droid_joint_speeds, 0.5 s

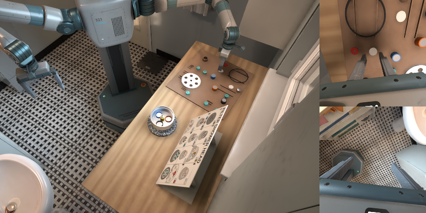R joints -16 125 19 122 -60 73 -142, 446 -403 251, 0 0 -100, 0 -100 0, 128. L joints 93 88 -100 101 -91 83 -124, 452 621 51, 0 0 -100, 67 -74 0, 42. Torso joints 681. Base. Camera 1245 -96 1088, -52 18 -84, 35 94 -1

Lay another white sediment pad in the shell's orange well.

[0.00, 0.00, 0.00, 0.00, 0.00, 0.00, 0.00, 0.00, 0.00, -0.01, 0.00, 0.00, 0.00, 0.00, 0.01, 0.67, 0.000, 0.000, 0.000, 0.000]
